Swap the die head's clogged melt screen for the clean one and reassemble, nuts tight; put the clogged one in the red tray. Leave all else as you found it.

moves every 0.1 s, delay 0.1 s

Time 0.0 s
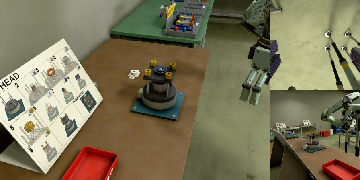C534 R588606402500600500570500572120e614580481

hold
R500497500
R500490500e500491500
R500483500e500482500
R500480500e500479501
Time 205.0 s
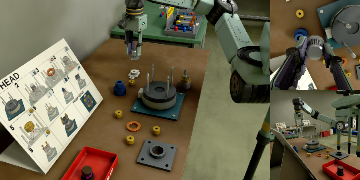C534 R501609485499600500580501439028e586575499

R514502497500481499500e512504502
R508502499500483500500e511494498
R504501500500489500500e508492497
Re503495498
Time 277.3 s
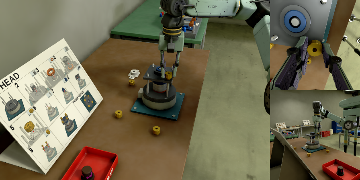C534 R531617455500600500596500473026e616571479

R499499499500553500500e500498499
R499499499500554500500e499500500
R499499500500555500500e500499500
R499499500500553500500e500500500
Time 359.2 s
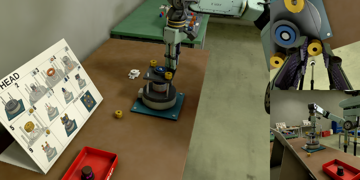C534 R538617473500600500573500568026e626574479

R500499498500555500500e501498499
R500499498499555500500e500500500
R500499498499556500500e500499500
R500499498500556500500e500501501
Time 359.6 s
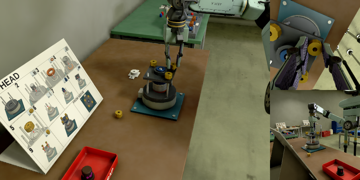C534 R538617473500600500600500492026e626573479

R500499498500555500500e499504502
R500499498500557500500e500500500
R500499498500556501500e501499499
R500499498500557501500e501497498
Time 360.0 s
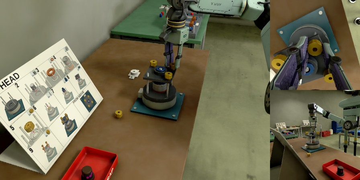C534 R537617473500600500553500415026e626573479

R500499498500555500500e500502501
R500499499500555500500e500501501
R500499498500555500500e500501501
R500499498500557500500e501497498
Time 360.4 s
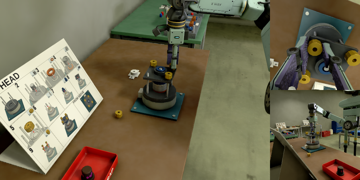C534 R537617473500600500486500401026e626573479

R500499498500555500500e500498499
R500499498500555500500e499502501
R500499498500555500500e500500500
R500499498500556500500e499503501
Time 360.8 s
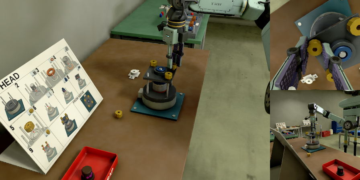C534 R537617473500600500417500444026e626573479

R500499498499555500500e500498499
R500498498499555500500e500499500
R500498498500555500500e500499500
R500498498500556500500e500501501
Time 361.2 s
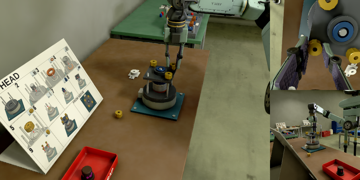C534 R537617474500600500402500522026e626573479

R500498498499557500500e500500500
R500498498499553501500e501499499
R500498498500534500500
R500498498500514500500e499500500
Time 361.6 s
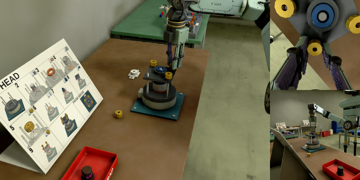C534 R538617474500600500447500585026e626573479

hold
hold
R500499498499502500514
R500499498499500500510
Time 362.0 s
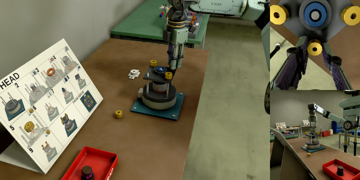C534 R538617474500600500457500590026e626573479

R500499498500480500500
R499500499500458500500
R499500500500448500500
R500500501500446500500e498510504
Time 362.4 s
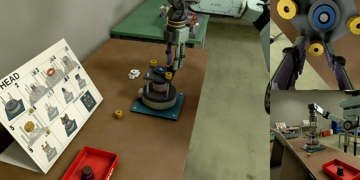C534 R537617473500600500432500574036e625576480

R500500500500446500500e499505502
R500500500500451500482e501497499
R500500500500470500500
R500500500500495500500
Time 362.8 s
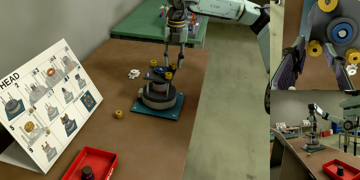C534 R537617473500600500400500504036e624579482

R500500500500521500500
R500500500500542500500
R500500500500551500500e505485493
R500500499500552500500e502493497
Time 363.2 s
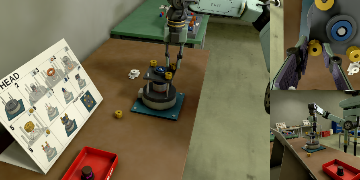C534 R537617473500600500404500528027e626575480

R500500498499552500500e501497499
R500500498499549500500e501498499
R500500498499532500500
hold
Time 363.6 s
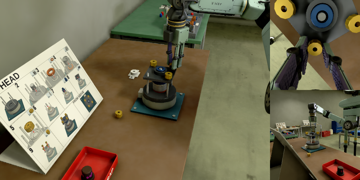C534 R538617474500600500448500585027e626572479

R500499498500503500500
hold
hold
R500499498500500500515
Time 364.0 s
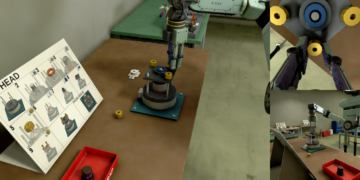C534 R537617473500600500457500590026e626572478

R500499498500500500511
hold
hold
R500499500
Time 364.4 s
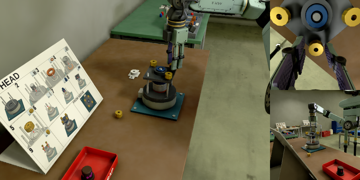C534 R537617473500600500457500590037e626572478

R500492500e499501501
R500485500500499500500e495505503
R496486498500494500500e491504503
R492491496500488500512e488503503
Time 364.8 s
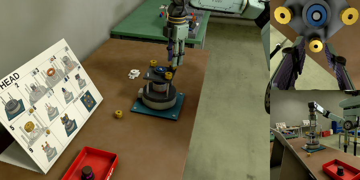C534 R537612473500600500456500590037e625572479

R485494492500484500500
R477495488500482500500
R471497485500481500500
R468498483500481500500
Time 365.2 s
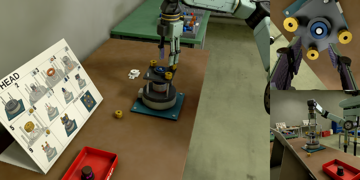C534 R529610469500600500435500576049e617573480

R467499483500481500500
R467501483500482500500
R468504483500482500500
R469506483500481501500
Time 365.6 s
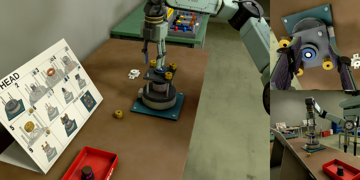C534 R513610461501600500415501552049e597574480

R469508483500481501500
R469511483500481501500
R469514484500482501500
R471516486500482501500
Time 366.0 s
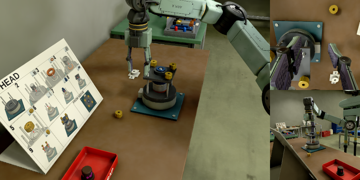C534 R501614455500600500404500529049e587576478

R473520487500482501500
R476524487500482501500
R479527489501482501500e481519497
R483529491501482500500
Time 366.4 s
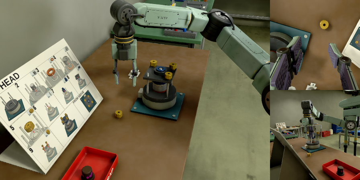C534 R489623449500600500400500501049e575581476

R486532493500481500500
R489534495500481501500
R493534497500482501500
R497531498500483500500
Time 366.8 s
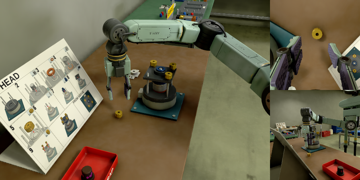C534 R483638447500600500404500473049e568590475

R498526498500486500500
R499519499500491501500
R500510500500495501500
R500503501
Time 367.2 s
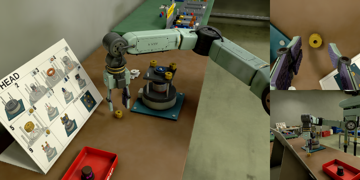C534 R483648446500600500410500456049e568596476

hold
hold
R500507498
R499514496500500500489
R499516497
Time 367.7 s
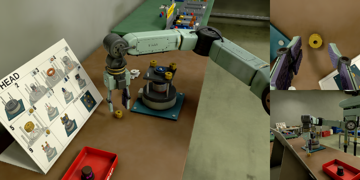C534 R483649446500600500410500456049e568597476

R500514499
R500508500
hold
R500500500
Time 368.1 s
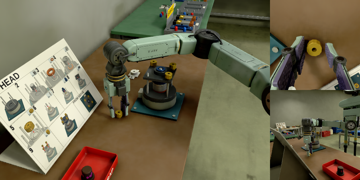C534 R482655445500600500410500455038e567599476

hold
hold
hold
R500500500500500500480
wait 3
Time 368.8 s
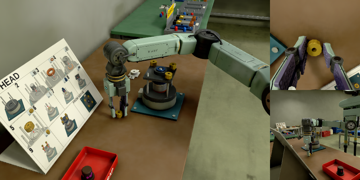C534 R482655446500600500410500456027e567599476

hold
hold
hold
hold
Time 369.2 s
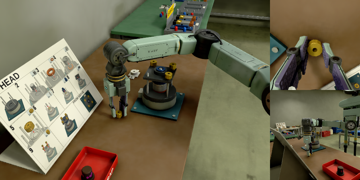C534 R482655446500600500410500456026e567599476

R500497500
R500493500
R501486500
R500480500
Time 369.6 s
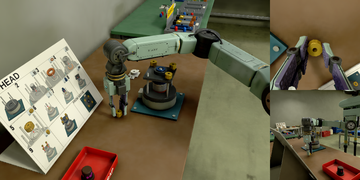C534 R483653445500600500410500456026e567599476

R500478500
R500481499
R500487500
R500493500
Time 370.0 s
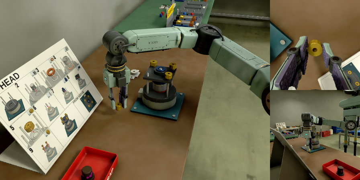C534 R483644445500600500410500456026e567594476

hold
hold
hold
R500498500500492500500
R501494500500484500500
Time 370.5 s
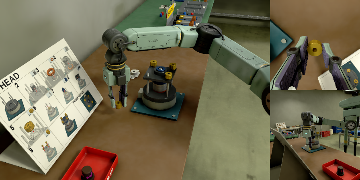C534 R483643445500600500413500451026e567594475

R502490501500481500500
R503487502500480500500e502500501
R505483504500481499500
R508481505500481499500
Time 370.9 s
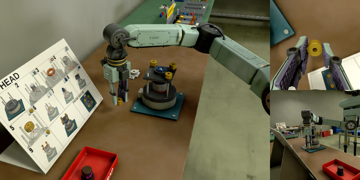C534 R484638446500600500430500428026e568593476

R510480506500481500500e511482502
R511480507500481500500e514479502
R513480507500481500500e513486503
R514481508500480500500
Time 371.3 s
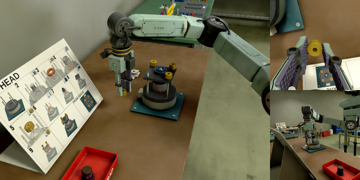C534 R488630448500600500451500413026e572587476

R514481509500480500500
R514482508500481499500e514488502
R514482508500481499500e516482501
R515482509500481500500e516486502
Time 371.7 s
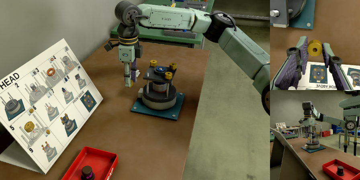C534 R495622452500600500479500402026e578583478

R515483508500481500500
R516484509500481499500
R515484509500481499500
R516484509500480500500
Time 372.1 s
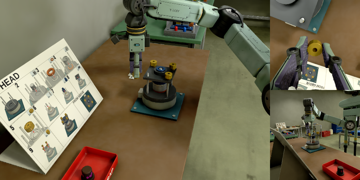C534 R502614456500600500511500401026e585579479

R516485509500481500500e514496503
R515486509500481499500e517487500
R513488508500481499500e515488499
R512490507500481500500
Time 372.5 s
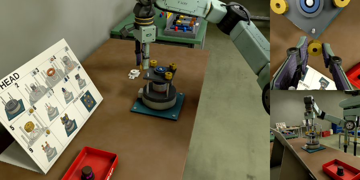C534 R508608459500600500536500407026e591577480

R509494506500481500500
R506497504500482500500
R504505502500488499500e506499501
R502511501500495500500e508493499
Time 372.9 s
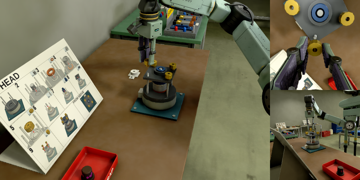C534 R512606461500600500560500420026e594577480

R500509500e506494499
R500503500
hold
hold
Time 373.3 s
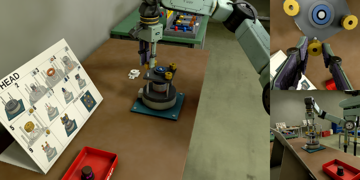C534 R512610461500600500562500421026e596575480

R500506500
R500512499
R500510499
R500504500
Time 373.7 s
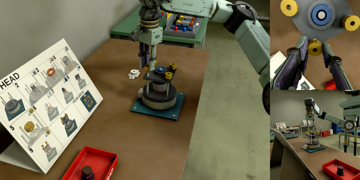C534 R512613461500600500562500421026e597576481

R500504500
R500507500
R500508500
R500506500
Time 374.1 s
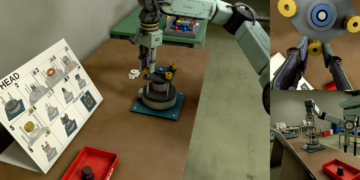C534 R512615461500600500562500421026e597577481

R500503500
hold
hold
R500501499499522499500
R500501500499544499500
